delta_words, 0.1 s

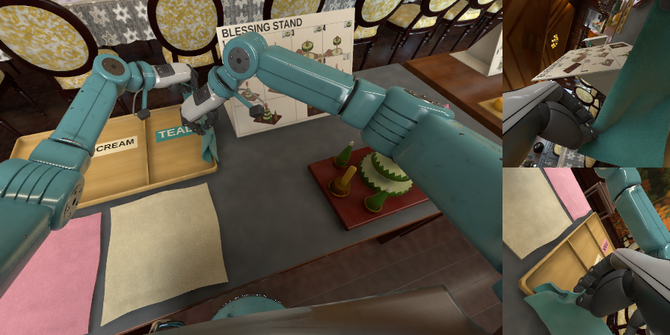R -121 385 392, -9 95 29, -96 0 -29, 0, tips 13 41 123, 24 52 125, 4 58 125. L -179 386 560, 16 81 57, -85 40 -34, 0, tips 15 -40 124, 21 -53 126, 4 -50 125. Base. Head -8 55. Camera 507, 0 82 57, 100 0 0

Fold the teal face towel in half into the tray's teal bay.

R left 14 down 1 near 6 tipaway 1 tipright 1t505524489i495483492m500492496 L left 13 down 1 near 4t504473488i498519491m501509495 B500500500
